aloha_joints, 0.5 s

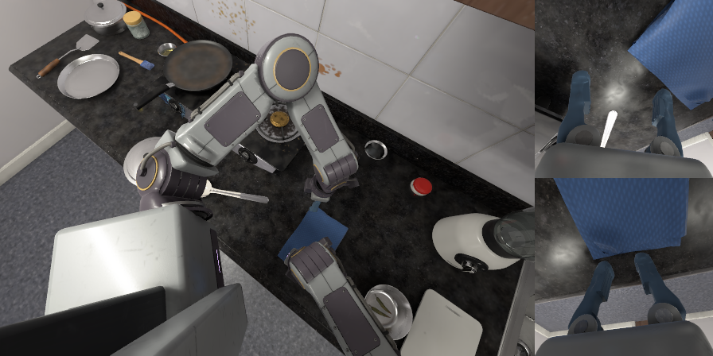R joints 97 -9 66 104 64 -1 -18, 253 22 74, 0 0 -100, 64 -77 0, 25. L joints 121 24 32 111 41 -13 -35, 362 200 107, 0 0 -100, -39 -92 0, 71. Torso joints 570. Base. Camera 173 54 737, 8 35 -93, 97 -23 0
[2.116, 0.413, 0.564, 1.946, 0.709, -0.220, -0.604, 0.99, 1.692, -0.151, 1.146, 1.820, 1.115, -0.012, -0.315, 0.35, 0.570, 0.000, 0.000, 0.000]

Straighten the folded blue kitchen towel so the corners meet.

[2.180, 0.512, 0.481, 2.067, 0.694, -0.159, -0.859, 0.99, 1.674, -0.219, 1.154, 1.797, 1.121, -0.004, -0.267, 0.35, 0.570, 0.000, 0.000, 0.000]
